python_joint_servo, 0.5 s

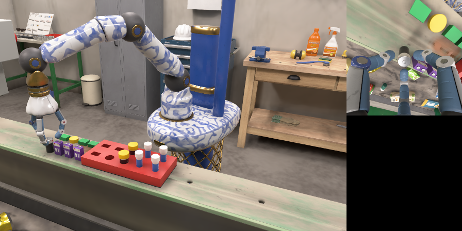R joints 4 41 -17 71 11 70 -124, 602 -130 55, -1 0 -100, -23 97 0, 40, tips 0 -28 147, 24 14 147, -24 14 147. Torso joints 495. Base. Camera 1004 664 492, -74 -54 -40, -59 80 2
arm.servo_j([0.062, 0.716, -0.293, 1.243, 0.200, 1.221, -2.162])
arm.gripper.move(0.040)
arm.move_thumb(0.000, -0.028, 0.147)
arm.move_index(0.024, 0.014, 0.147)
arm.move_middle(-0.024, 0.014, 0.147)
torso.move(0.495)
base.move(0.000, 0.000, 0.000)

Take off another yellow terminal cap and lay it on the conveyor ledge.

arm.servo_j([-0.076, 0.529, -0.282, 1.420, 0.149, 1.223, -2.027])
arm.gripper.move(0.043)
arm.move_thumb(0.000, -0.029, 0.147)
arm.move_index(0.025, 0.014, 0.147)
arm.move_middle(-0.026, 0.015, 0.147)
